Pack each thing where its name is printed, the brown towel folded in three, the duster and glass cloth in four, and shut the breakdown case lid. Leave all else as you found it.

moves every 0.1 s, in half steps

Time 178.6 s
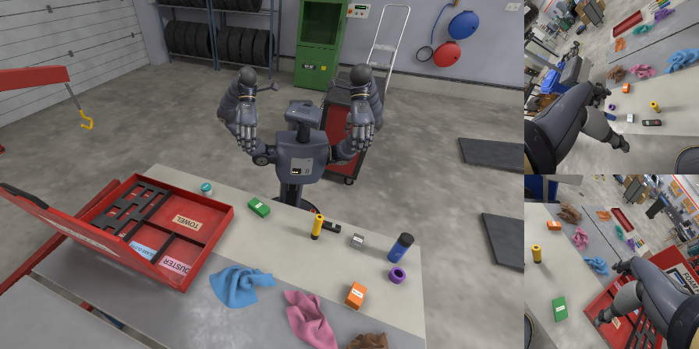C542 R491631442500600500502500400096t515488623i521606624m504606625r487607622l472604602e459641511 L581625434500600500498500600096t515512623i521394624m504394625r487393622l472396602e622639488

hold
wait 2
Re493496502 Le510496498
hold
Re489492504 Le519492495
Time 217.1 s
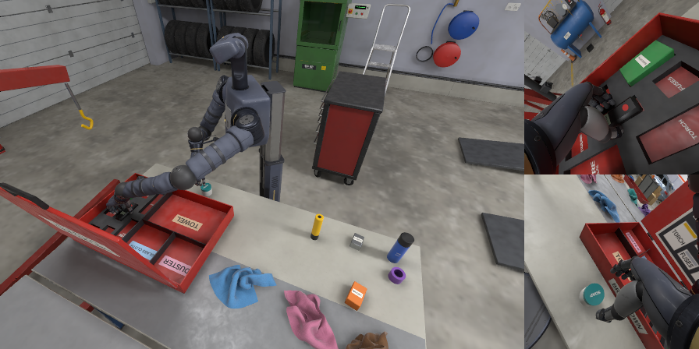C542 R426716480500600500513500401083t515498624i521596626m504596625r488596622l472596606e411708571 L334736441500600500591500459046t515484625i521423625m504423625r488423621l473420609e427657416

L500490500
R500502500 L500482500
R502504501 L500472500
R502504501 L501456498e500466487
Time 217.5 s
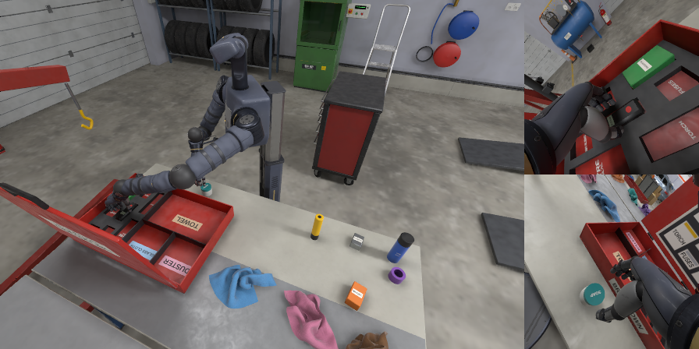C542 R426716480500600500513500401083t515498624i521596626m504596625r488596622l472596606e411708571 L334731441500600500591500459046t515484625i521423625m504423625r488423621l473420609e428655415

R502504501m500499500 L504440498i500499500r500499500
R500506500 L508430496502496501500
R501508498 L512428494503494503500t500501500i500498500m500499500r500498500l500498500
R503508500 L520438485506488502500i500499500
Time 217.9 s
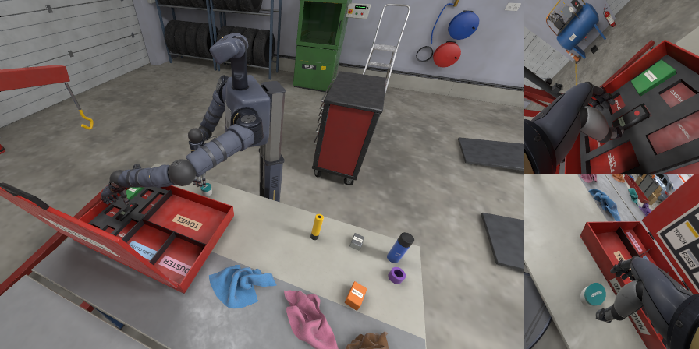C542 R426718480500600500513500401082t515498624i521596626m504595625r488596622l472596606e412708572 L336716440498600501593502462047t515485625i521422625m504422625r488421621l473419609e431645409

R503510500 L528454479509480505500t500502500i500498500m500497500r500497500l500497500
R500512500 L534470474511474509500r500498500e545460460
R502512501t500501500i500499500r500499500l500499500 L540480473512470510500t500503500i500497500m500497500r500497500l500497500
R502512501 L541486474514470508500
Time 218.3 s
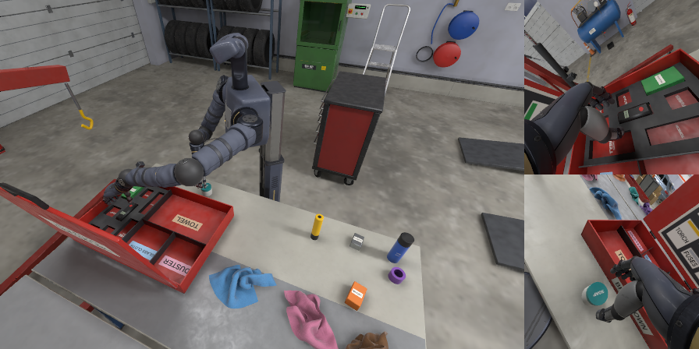C542 R426720480500600500513500401081t515499624i521595626m504595625r488596622l473594607e413708573 L344710435491599508598511482053t515487625i521419625m504419625r488418621l472416609e440637401

R503512500l500501500 L540486476515470510500t500504500i500497500m500497500r500497500l500497500
R503512500 L539486475515468510500
R503512500m500499500 L540486473515468510500t500503500i500497500m500497500r500497500l500498500
R502512501 L540486473512470510500
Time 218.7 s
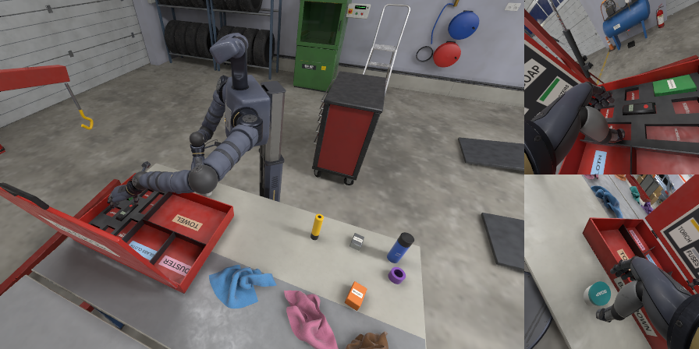C542 R427723480500600500513500401080t515499624i521595626m504595625r488595622l472596607e414709574 L352707429480597516598519507059t515490625i521416625m504416625r488415621l472413609e453638393

R500512500 L540486473512470510500t500503500i500497500m500497500r500497500
R500512500 L540486473514468511500
R502512501i500499500r500499500l500499500 L538486472514468511500t500504500i500497500m500497500r500497500l501499500
R502510501 L538486472514470508500
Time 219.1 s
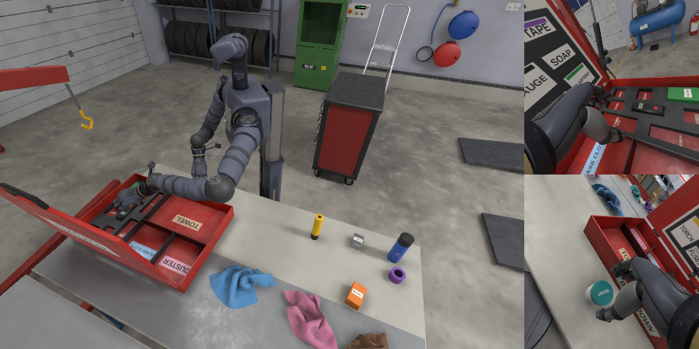C542 R427726480500600500513500401080t515499624i520594626m504594625r488595622l472595607e415710575 L360703423468593519592525532066t515494625i521413626m504413625r488412621l473412609e467644389

R500510500 L539486475514470508500t500503500i500497500m500497500r500497500l500498500
R500510500l500498501 L541486474514468511500
R502510501t500501500m500499500 L541486474514468511500t500503500i500497500m500497500r500497500l499496499
R502508501 L540486473512470510500
